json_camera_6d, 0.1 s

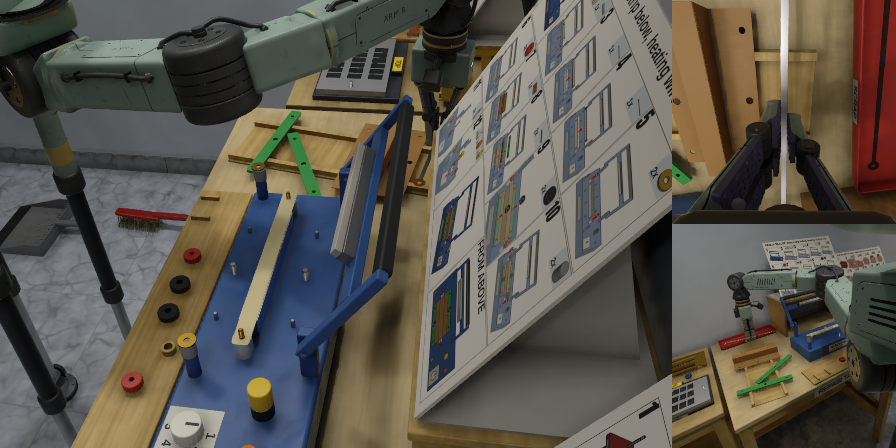R 161 -147 1062, 4 76 64, 95 18 -27, 5. Base. Camera 660, -4 -77 -64
{"arm": {"position": [0.161, -0.147, 1.062], "rotation": [0.324, -0.619, 0.715, 0.945, 0.182, -0.271], "gripper": 0.005}, "base": [0.000, 0.000, 0.000]}

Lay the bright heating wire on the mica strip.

{"arm": {"position": [0.148, -0.157, 1.059], "rotation": [0.326, -0.617, 0.716, 0.945, 0.184, -0.272], "gripper": 0.000}, "base": [0.000, 0.000, 0.000]}
